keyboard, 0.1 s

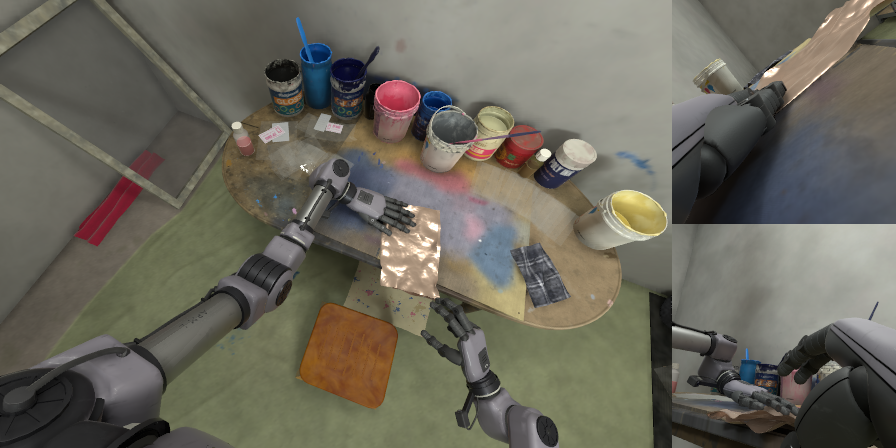R 221 659 63, -60 43 67, 13 -78 61, 80, tips 15 1 124, 25 94 125, 5 98 125, -11 40 66, -27 37 60. L 127 741 342, 37 92 -13, -86 39 32, 30, tips 55 -104 74, 30 -143 97, 5 -153 102, -20 -145 98, -45 -123 84. Base. Camera 1197, 0 91 42, 100 0 0

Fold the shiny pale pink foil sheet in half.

R> a4 f2 w11 i1 x17 middle 0 -3 0 L> x15
